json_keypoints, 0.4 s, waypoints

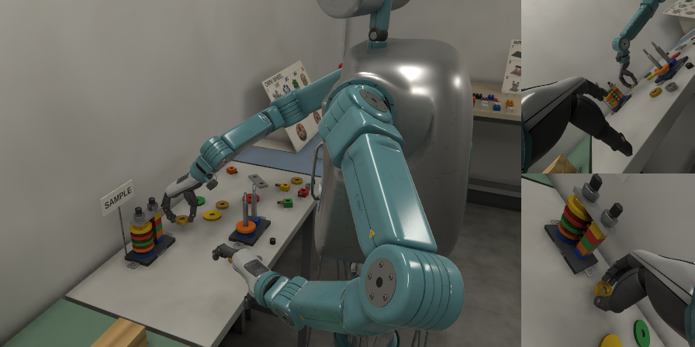R 534 3 40, 1 0 -100, 97 25 1, 33, tips 15 21 124, 21 68 126, 4 70 125. L 274 250 82, 55 -33 -77, -66 40 -64, 96, tips 15 12 123, 21 -106 124, 4 -106 125. Base. Camera -36 970 710, 30 -85 -44, -94 -33 0
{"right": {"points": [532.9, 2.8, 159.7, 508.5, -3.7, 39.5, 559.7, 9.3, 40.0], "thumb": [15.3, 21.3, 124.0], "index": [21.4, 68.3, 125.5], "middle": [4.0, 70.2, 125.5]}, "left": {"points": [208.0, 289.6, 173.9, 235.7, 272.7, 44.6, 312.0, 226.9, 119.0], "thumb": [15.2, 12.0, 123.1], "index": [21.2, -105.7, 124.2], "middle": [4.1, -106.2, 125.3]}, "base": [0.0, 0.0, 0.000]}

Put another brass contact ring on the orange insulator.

{"right": {"points": [436.0, -11.5, 275.9, 418.1, -16.8, 155.8, 454.8, -6.1, 156.0], "thumb": [16.0, 29.5, 122.7], "index": [20.5, 63.3, 124.4], "middle": [4.1, 67.4, 124.8]}, "base": [-0.1, 0.1, 0.000]}
